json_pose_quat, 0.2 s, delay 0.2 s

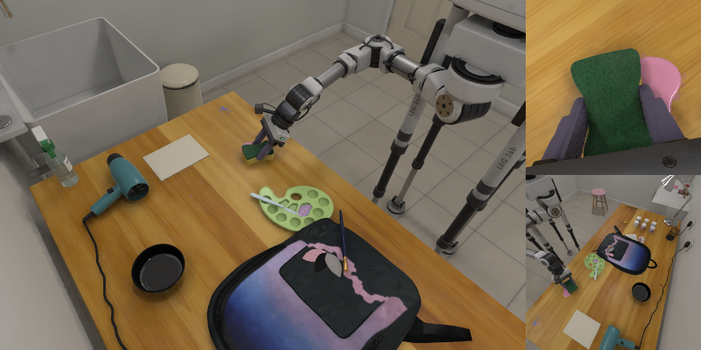R 627 -386 25, 54 -22 -81, -39 -92 0, 49. Camera 1123 250 846, -41 -50 -76, -78 63 0
{"arm": {"position": [0.627, -0.386, 0.025], "rotation": [0.058, 0.934, -0.188, 0.299], "gripper": 0.049}}

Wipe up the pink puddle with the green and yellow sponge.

{"arm": {"position": [0.625, -0.389, 0.023], "rotation": [0.058, 0.934, -0.188, 0.297], "gripper": 0.046}}
